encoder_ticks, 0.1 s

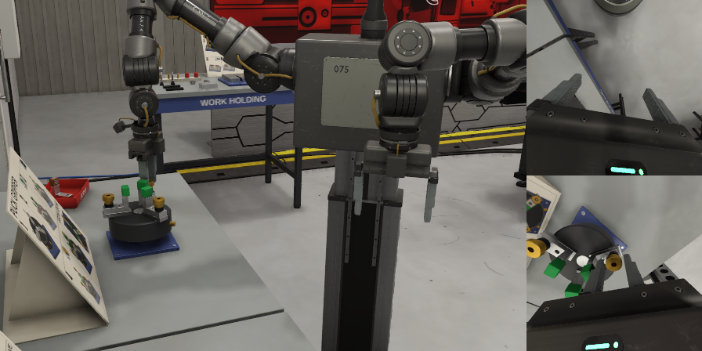R joints -6 129 -48 136 -27 -1 28, 213 -541 143, -1 0 -100, -100 -1 1, 33. L joints 111 11 -100 90 -84 20 169, 534 87 256, 0 0 -100, 0 100 0, 110. Torso joints 797. Base. Camera 1514 97 651, -92 -23 -33, -25 97 1
1982,3514,1501,3593,1746,2032,2370,33,3308,2170,907,3072,1096,2280,3966,110,797,0,0,2048

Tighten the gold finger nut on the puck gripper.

1996,3507,1500,3594,1733,2031,1988,33,3308,2170,906,3073,1096,2280,3967,110,797,0,0,2048
